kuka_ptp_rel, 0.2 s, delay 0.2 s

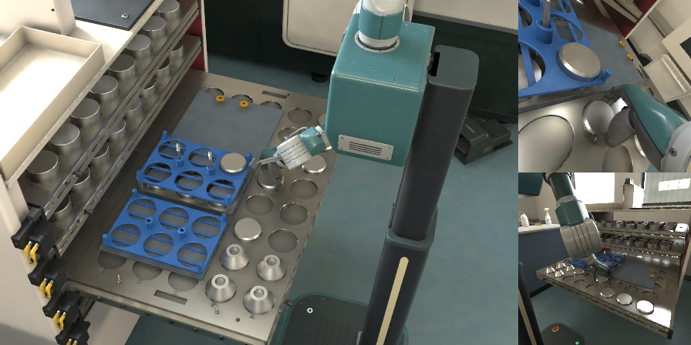R joints -16 33 -38 103 -24 -77 105, 296 -223 24, 1 0 -100, 61 -79 1, 68, tips 15 5 125, 24 88 126, 6 87 125, -10 40 61, -21 40 55. Torso joints 814. Base. Camera -23 999 1394, 19 -66 -73, -96 -29 1

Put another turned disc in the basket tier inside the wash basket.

PTP_REL {A1 0.00, A2 1.72, A3 -0.71, A4 3.35, A5 0.92, A6 -2.27, A7 -0.33}
GRIP(53.1)
SET_ring({ring_x 0.1, ring_y 1.0, ring_z -1.4})
SET_little({little_x 0.0, little_y 0.5, little_z -1.2})
